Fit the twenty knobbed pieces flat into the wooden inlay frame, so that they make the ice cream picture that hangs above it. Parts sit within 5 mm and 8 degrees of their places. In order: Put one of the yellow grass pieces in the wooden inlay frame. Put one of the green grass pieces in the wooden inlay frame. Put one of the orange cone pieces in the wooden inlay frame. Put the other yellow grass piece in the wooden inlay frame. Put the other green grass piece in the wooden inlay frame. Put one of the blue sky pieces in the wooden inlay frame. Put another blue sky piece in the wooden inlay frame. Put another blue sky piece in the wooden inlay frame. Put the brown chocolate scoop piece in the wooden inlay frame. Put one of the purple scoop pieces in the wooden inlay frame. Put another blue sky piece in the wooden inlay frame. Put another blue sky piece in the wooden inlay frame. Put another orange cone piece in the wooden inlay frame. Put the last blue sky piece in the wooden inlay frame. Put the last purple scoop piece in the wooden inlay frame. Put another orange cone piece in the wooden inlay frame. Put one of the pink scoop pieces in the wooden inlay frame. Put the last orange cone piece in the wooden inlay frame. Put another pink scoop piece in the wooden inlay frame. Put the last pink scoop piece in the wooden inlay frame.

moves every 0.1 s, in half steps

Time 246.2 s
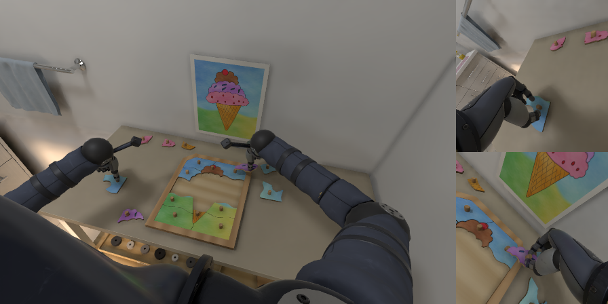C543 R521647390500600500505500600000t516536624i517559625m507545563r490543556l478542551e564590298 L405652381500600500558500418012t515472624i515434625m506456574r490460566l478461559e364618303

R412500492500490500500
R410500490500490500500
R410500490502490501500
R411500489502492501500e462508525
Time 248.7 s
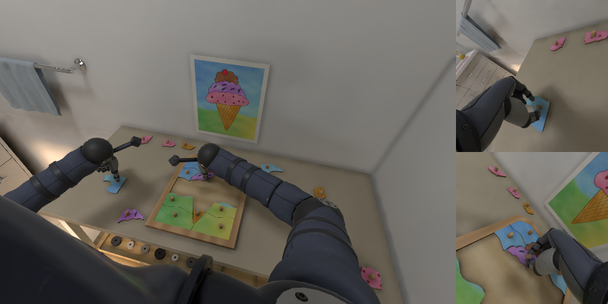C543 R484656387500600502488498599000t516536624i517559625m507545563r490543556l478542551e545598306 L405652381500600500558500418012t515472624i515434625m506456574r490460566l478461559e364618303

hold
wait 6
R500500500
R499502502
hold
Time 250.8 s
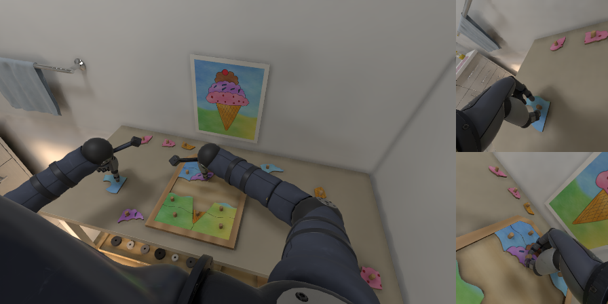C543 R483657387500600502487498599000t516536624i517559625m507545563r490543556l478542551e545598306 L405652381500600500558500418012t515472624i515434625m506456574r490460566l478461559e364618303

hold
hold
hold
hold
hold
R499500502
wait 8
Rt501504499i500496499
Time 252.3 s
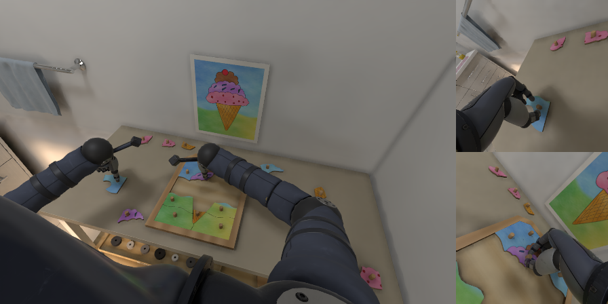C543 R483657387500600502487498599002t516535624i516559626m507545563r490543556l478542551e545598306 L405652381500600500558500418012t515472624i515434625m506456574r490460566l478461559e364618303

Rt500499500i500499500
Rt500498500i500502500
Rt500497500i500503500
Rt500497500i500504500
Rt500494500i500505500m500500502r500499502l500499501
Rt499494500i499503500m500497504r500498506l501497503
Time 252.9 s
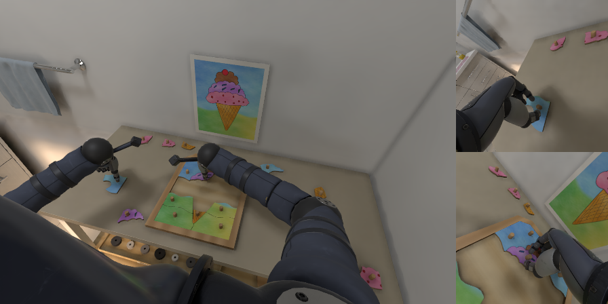C543 R483657387500600502487498599008t516531624i516564625m507545564r490542557l478541551e545598307 L405652381500600500558500418012t515472624i515434625m506456574r490460566l478461559e364618303

Rt499494500i499502500m499499509r500499504l500499504
Rt499498500m499499507r500497504l500499503
Rr500499505l501500506
Rt500501500m500500502
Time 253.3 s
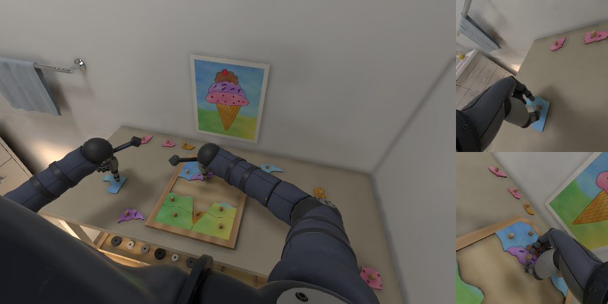C543 R483657387500600502487498599012t515527624i516565625m506543571r490540563l479539557e545598307 L405652381500600500558500418012t515472624i515434625m506456574r490460566l478461559e364618303

Rm500500502
Rm500500502r500500502
hold
Rm500501502r500500501
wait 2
R500484500
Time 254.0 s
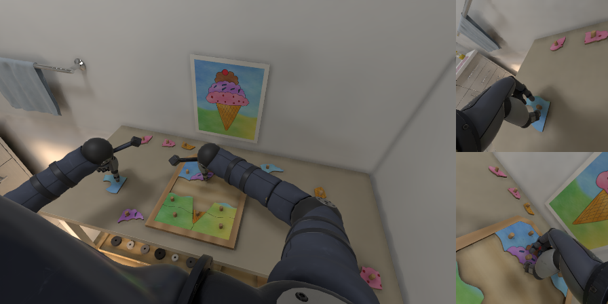C543 R483657387500600502487498599011t515528624i516565625m506543574r490540566l479539559e545598307 L405652381500600500558500418012t515472624i515434625m506456574r490460566l478461559e364618303

R503468499
R507452500500502500500e516478508
R515446503500508500500e519476508
R537462510500520500500e517484499
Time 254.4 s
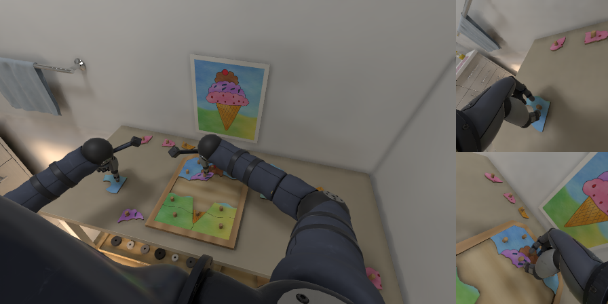C543 R485647388500600502490498599011t515528624i516565625m506544574r490540566l479539559e548595308 L405652381500600500558500418012t515472624i515434625m506456574r490460566l478461559e364618303

R559484516500530500500e516494494
R569496515499534502500
R571500516499536502500
R570500518500536500500
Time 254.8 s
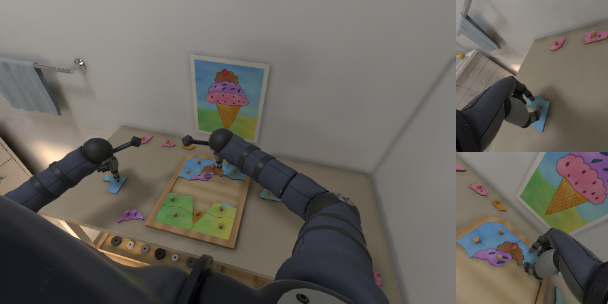C543 R499645391500600502515498599011t515528624i516565625m506544574r490540566l479539559e551594306 L405652381500600500558500418012t515472624i515434625m506456574r490460566l478461559e364618303

R567500516500536500500
R567500516498536499500
R567500516498536499500
R568500517500536500500e502492504
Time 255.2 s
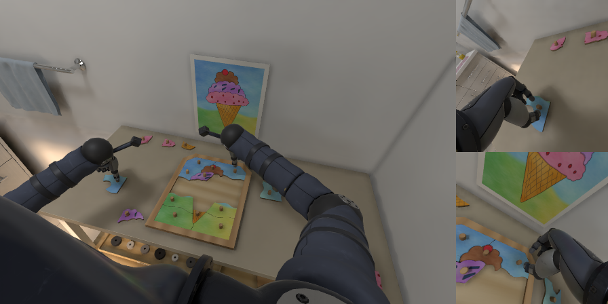C543 R514645395500600501541499591011t515528624i516565625m506544574r490540566l479539559e552594305 L405652381500600500558500418012t515472624i515434625m506456574r490460566l478461559e364618303

R568500517500536500500e501490506
R568500517500536500500e497492508
R567500516498536499500e495492511
R567500516498536499500
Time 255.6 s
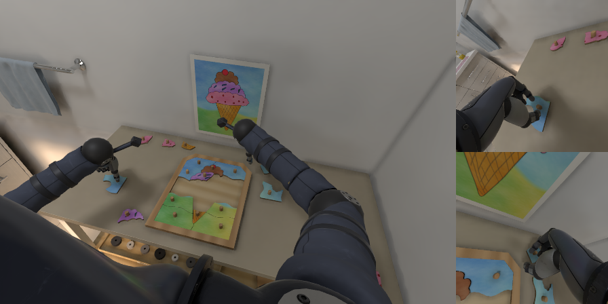C543 R529646398500600501565500576011t515528624i516565625m506544574r490540566l479539559e552592307 L405652381500600500558500418012t515472624i515434625m506456574r490460566l478461559e364618303

R564502516500534500500
R558510514500530500500
R548518511499524497500
R527526506499514497500
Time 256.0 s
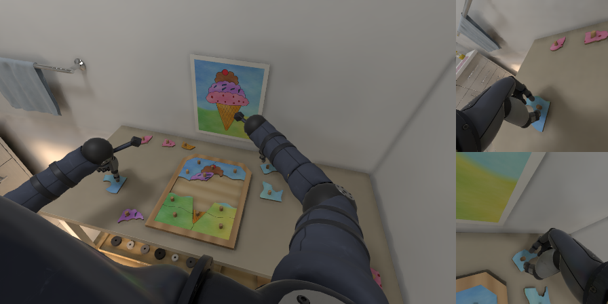C543 R542648401500600500580500559011t515528624i516565625m506544574r490540566l479539559e549591310 L405652381500600500558500418012t515472624i515434625m506456574r490460566l478461559e364618303

R508528503
R500520500
hold
hold
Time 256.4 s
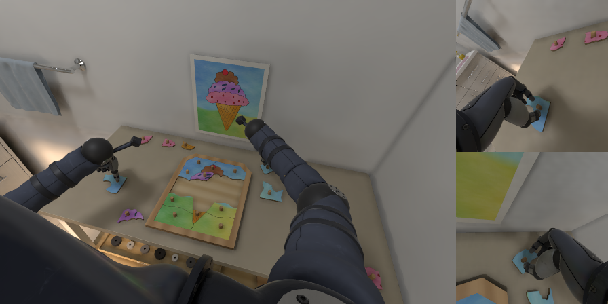C543 R543652402500600500582500558011t515528624i516565625m506544574r490540566l479539559e547592310 L405652381500600500558500418012t515472624i515434625m506456574r490460566l478461559e364618303

hold
hold
L497512501
L496522502
L497524501e497498498
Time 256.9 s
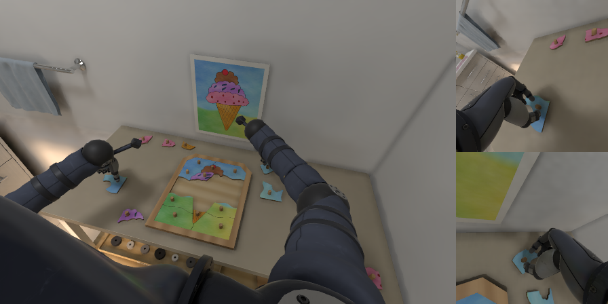C543 R543652402501600500582500558011t515528624i516565625m506544574r490540566l479539559e547592310 L405654381500600500558500418012t515472624i515434625m506456574r490460566l478461559e364618302

L498520499
L499516502
L500512500
hold
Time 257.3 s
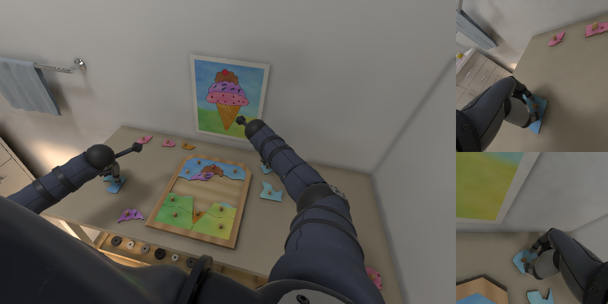C543 R543652402501600500582500558011t515528624i516565625m506544574r490540566l479539559e547592310 L405658381500600500558500418012t515472624i515434625m506456574r490460566l478461559e364618302

hold
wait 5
Lt500496500i501505500
hold
Li500505500
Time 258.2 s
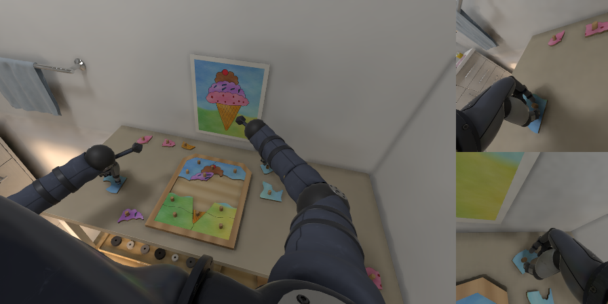C543 R543652402501600500582500558011t515528624i516565625m506544574r490540566l479539559e547592310 L405658381500600500558500418007t515469624i516438626m506456574r490460566l478461559e364618301

Lt499497500i500505500
Lt499497500i500505500
Lt500497500i501505500
L500500500t500496500i501506500
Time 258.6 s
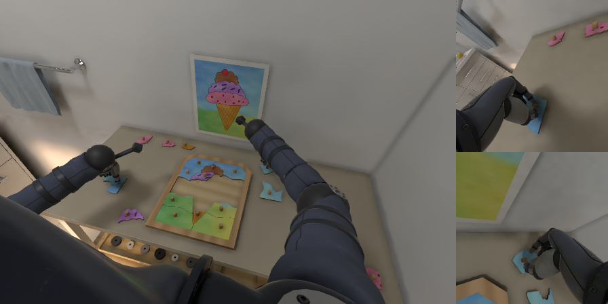C543 R543652402501600500582500558011t515528624i516565625m506544574r490540566l479539559e547592310 L405658381500600500558500418003t515467624i516442626m506456574r490460566l478461559e364618301

Lt501498499i501504498
Lt501493498i501508497m501500498r500500498l501500498
Lt501491497i501509496m501500497r500500497
Lt501490497l501500497
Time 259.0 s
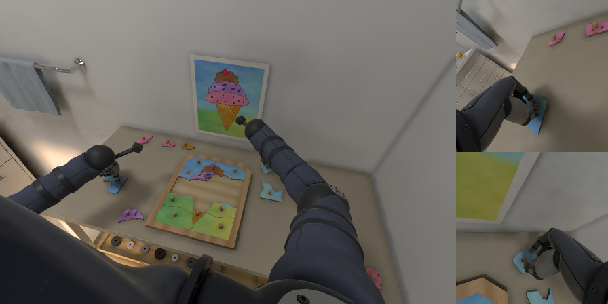C543 R543652402501600500582500558011t515528624i516565625m506544574r490540566l479539559e547592310 L405658381500600500558500418001t515466624i516444625m507456572r490460564l479461558e364618302

Lm500500497r500500497
Lm500500497r500500497l500500498
Lm500500497l500500498
Lm500500497r500500497l500500498
hold
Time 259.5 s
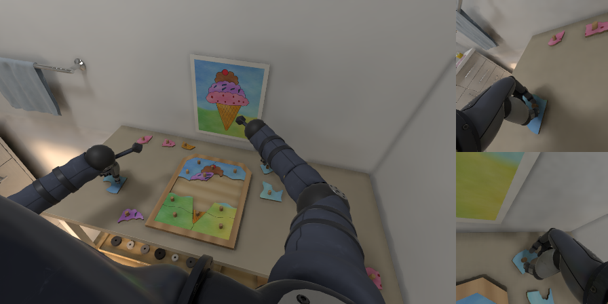C543 R543652402501600500582500558011t515528624i516565625m506544574r490540566l479539559e547592310 L405659381500600500558500418001t515466624i516444625m507456568r490460560l479461554e364618302

Lm500500497r500499497l500499498
hold
Lm500500497r500499498l500499498
hold
hold
Lm500499498r500499499l500499499
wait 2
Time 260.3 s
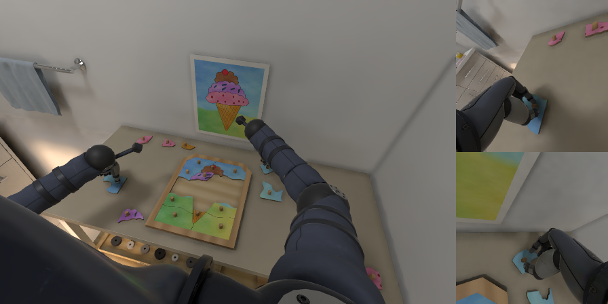C543 R543652402501600500582500558011t515528624i516565625m506544574r490540566l479539559e547592310 L405658381500600500558500418002t515466624i516444625m507455563r490458557l478458551e364618302

L500486500r499499499
L500470500
L503454499500504500500
L506448499500508500500
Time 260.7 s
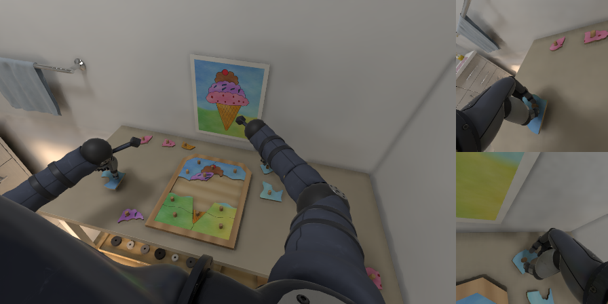C543 R543652402501600500582500558011t515528624i516565625m506544574r490540566l479539559e547592310 L405651381500600500556500417002t515466624i516444625m507455562r490458556l478458551e363617303

L511462498500518500500
L518480498499530502500
L519492496500536500500
L519496496498536499500
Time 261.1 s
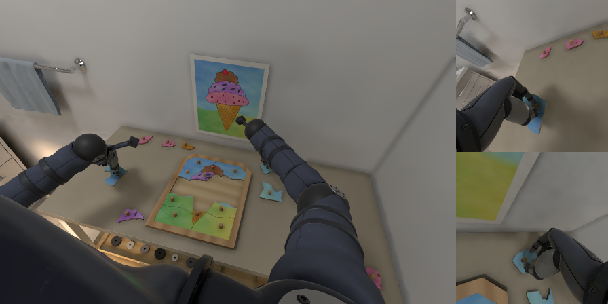C543 R543652402501600500582500558011t515528624i516565625m506544574r490540566l479539559e547592310 L409647381500600500536500407002t515466624i516444625m507455562r490458556l478458551e359615304

L521498494498534499500e476480501
L521500497500534500500e476480501
L521500497501534498500e478482500
L522500496501536498500
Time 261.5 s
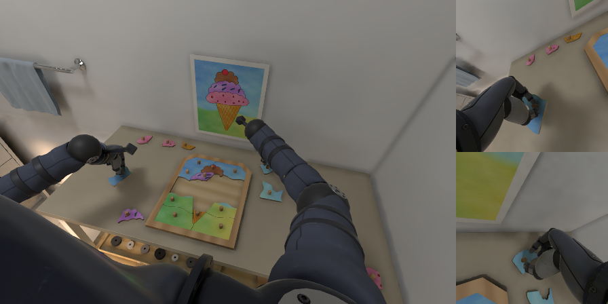C543 R543652402501600500582500558011t515528624i516565625m506544574r490540566l479539559e547592310 L414647380500600500510500401002t515466624i516444625m507455562r490458556l478458551e355611304

L521500497500536500500
L519500496500534500500
L519500496501534498500
L521500497501534498500
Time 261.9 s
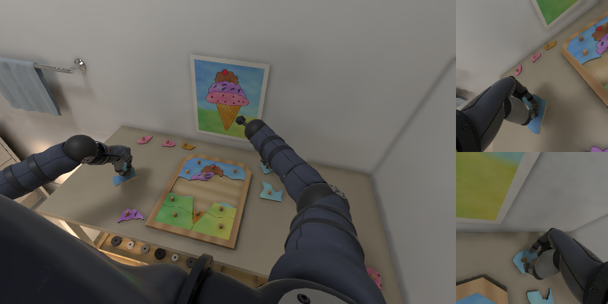C543 R543652402501600500582500558011t515528624i516565625m506544574r490540566l479539559e547592310 L418647379500600500483500401002t515466624i516444625m507455562r490458556l478458551e351607305

L521500497498534499500
L519498496498536499500
L519500496500536500500
L521500497501534498500
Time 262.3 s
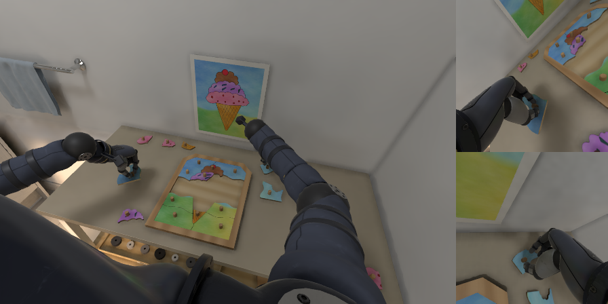C543 R543652402501600500582500558011t515528624i516565625m506544574r490540566l479539559e547592310 L423647379500600500457500410002t515466624i516444625m507455562r490458556l478458551e348603307

L521498497501534498500
L519498496500534500500
L520498499500534500500
L521500497500536500500
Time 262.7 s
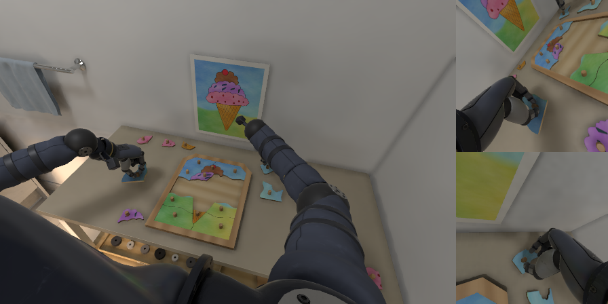C543 R543652402501600500582500558011t515528624i516565625m506544574r490540566l479539559e547592310 L427647378500600500435500424002t515466624i516444625m507455562r490458556l478458551e347600311

L521500497500536500500
L521500497499534497500
L519500496499534497500
L519498496500534500500
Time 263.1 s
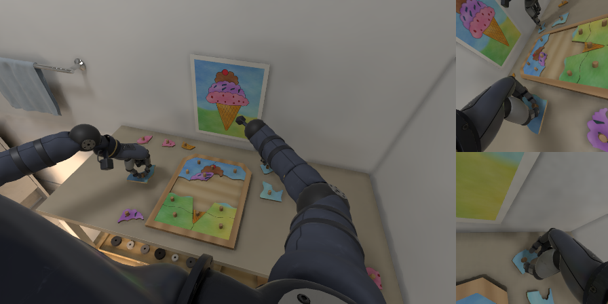C543 R543652402501600500582500558011t515528624i516565625m506544574r490540566l479539559e547592310 L432647377500600500417500444002t515466624i516444625m507455562r490458556l478458551e348598315

L521500497500534500500
L522500496500536500500
L522500496500536500500
L521500497500534500500
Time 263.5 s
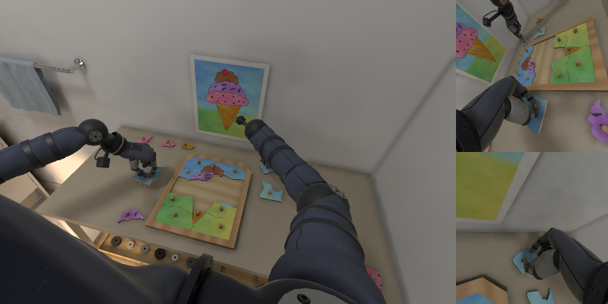C543 R543652402501600500582500558011t515528624i516565625m506544574r490540566l479539559e547592310 L437647377500600500405500468002t515466624i516444625m507455562r490458556l478458551e352598320

L521500497500534500500
L522498496500534500500
L519500496500534500500
L519500496498536499500
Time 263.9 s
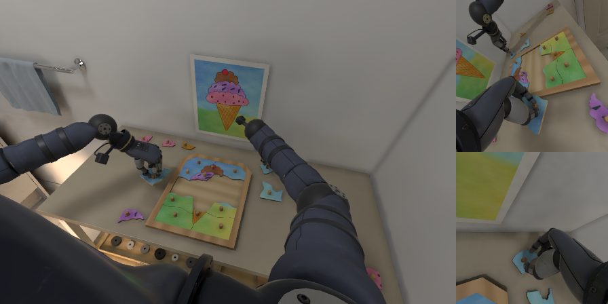C543 R543652402501600500582500558011t515528624i516565625m506544574r490540566l479539559e547592310 L441647376500600500400500494002t515466624i516444625m507455562r490458556l478458551e357598325

L521500497498536499500
L522498496500534500500
L522500496500534500500
L521500497500534500500
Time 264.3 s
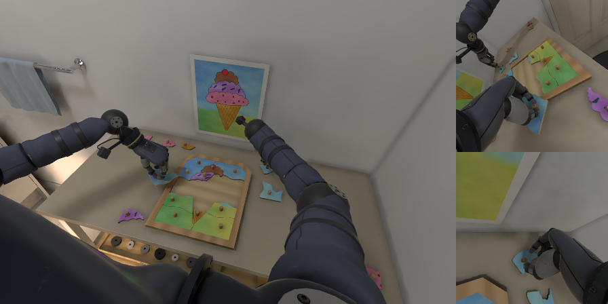C543 R543652402501600500582500558011t515528624i516565625m506544574r490540566l479539559e547592310 L446647375500600500402501522002t515466624i516444625m507455562r490458556l478458551e364599330

L521498497500534500500
L521498497500534500500
L521500497500536500500
L521500497500536500500
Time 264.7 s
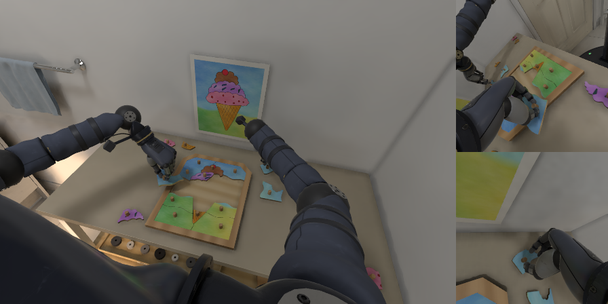C543 R543652402501600500582499558011t515528624i516565625m506544574r490540566l479539559e547592310 L451647374501600500412501547002t515466624i516444625m507455562r490458556l478458551e372599336

L519500496500534500500
L519498496502534501500
L521498497502534501500
L521500497500534500500
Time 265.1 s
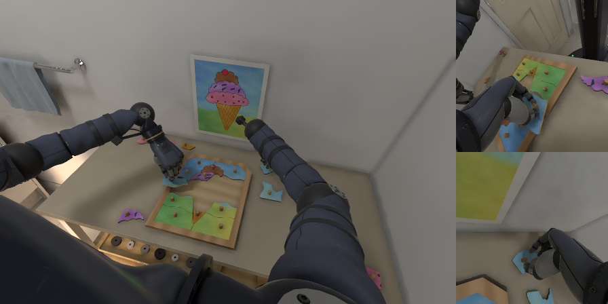C543 R543652402501600500582499558011t515528624i516565625m506544574r490540566l479539559e547592310 L455647374500600500427500568002t515466624i516444625m507455562r490458556l478458551e381597340

L521502497500534500500
L519506496500534500500
L518510495500530500500
L516516498500526500500
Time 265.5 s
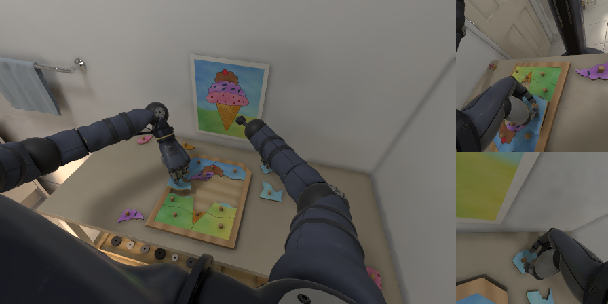C543 R543652402501600500582500558011t515528624i516565625m506544574r490540566l479539559e547592310 L459649373501600500446500584002t515466624i516444625m507455562r490458556l478458551e390596344

L508524498
L503528499502504501500
L500518500
hold
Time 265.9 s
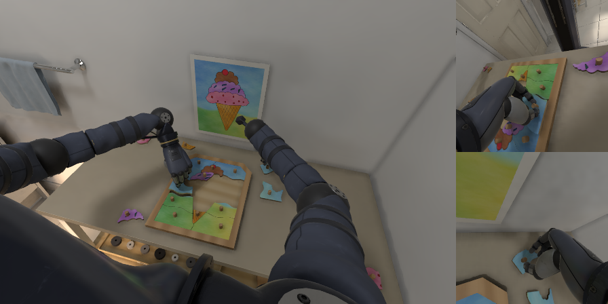C543 R543652402501600500582500558011t515528624i516565625m506544574r490540566l479539559e547592310 L460653373500600501450500586002t515466624i516444625m507455562r490458556l478458551e394597344

L500500500
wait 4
L502500497499500497500
L503502495499502494500
L502502497
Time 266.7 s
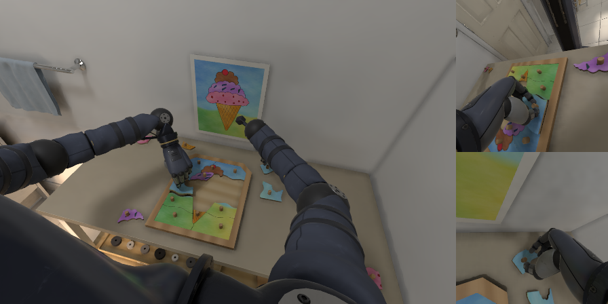C543 R543652402501600500582500558011t515528624i516565625m506544574r490540566l479539559e547592310 L461653373502600500450501587002t515466624i516444625m507455562r490458556l478458551e394597343

L501504498
L501504498
L501504498
hold
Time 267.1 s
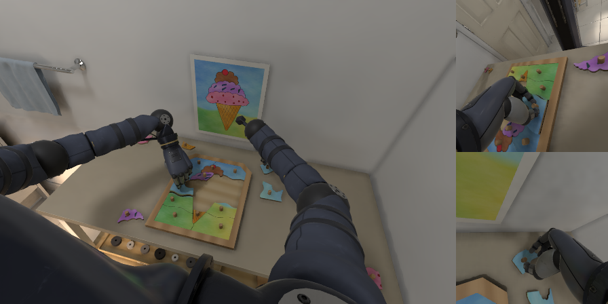C543 R543652402501600500582500558011t515528624i516565625m506544574r490540566l479539559e547592310 L461654372503600500450501587002t515466624i516444625m507455562r490458556l478458551e394598343

hold
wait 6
L498502499
L498504499
L501506498
